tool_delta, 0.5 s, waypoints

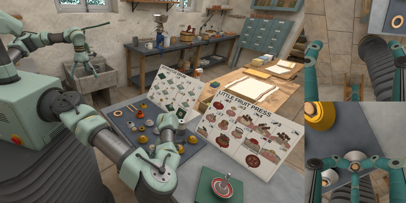R 80 655 479, 0 100 0, -41 0 -91, 26, tips 0 -21 131, 18 10 131, -18 10 131. L -432 424 950, 0 100 0, 96 0 -28, 142, tips 0 82 147, 71 -41 147, -71 -41 147. Base. Camera 1550, 2 55 83, 100 -4 0

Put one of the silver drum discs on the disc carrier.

R500500496500500500482t500505498i493497498m507497497 L500500500 B500500500
